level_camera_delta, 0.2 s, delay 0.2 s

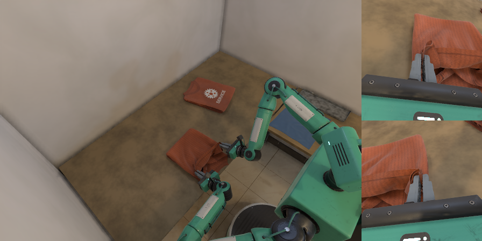R 215 1153 721, -66 46 59, 67 1 74, 6. L 58 1153 541, -57 46 68, 75 -4 66, 4. Base. Camera 1242, -3 78 62, 100 3 0

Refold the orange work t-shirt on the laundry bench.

R510510486509509503501 L514509488506500507496 B500500500
